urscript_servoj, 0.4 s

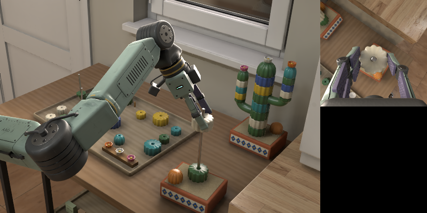R joints 96 103 -67 102 -99 95 -120, 632 -412 253, 29 -41 -86, -81 -59 1, 54. Torso joints 583. Base. Camera -208 -955 860, 67 54 -50, 64 -77 3
servoj([1.6703, 1.8001, -1.1677, 1.7803, -1.7335, 1.6630, -2.0989])
rq_move(141)
set_torso([0.583])
set_base([0.000, 0.000, 0.0000])

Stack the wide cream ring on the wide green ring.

servoj([1.7078, 1.6818, -1.3039, 1.9039, -1.8622, 1.5670, -2.0269])
rq_move(153)
